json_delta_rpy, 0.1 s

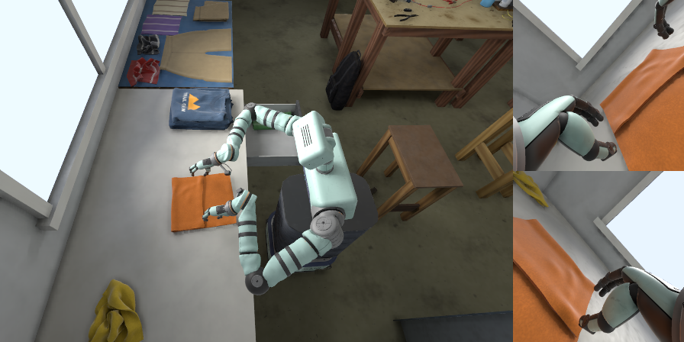R 619 -129 862, 34 3 -94, 93 10 34, 44, tips 13 11 104, 18 67 105, 3 67 105. L 548 99 874, 27 3 -96, -96 -10 -27, 38, tips 12 -14 104, 18 -65 105, 4 -65 105. Base. Camera 454 526 1932, -9 -53 -85, -100 7 6

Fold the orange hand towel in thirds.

{"right": {"position": {"x": -3.6, "y": -0.4, "z": 1.3}}, "left": {"position": {"x": -6.6, "y": -0.4, "z": -0.1}, "rotation": {"roll": 0.0, "pitch": 1.5, "yaw": 0.2}}}
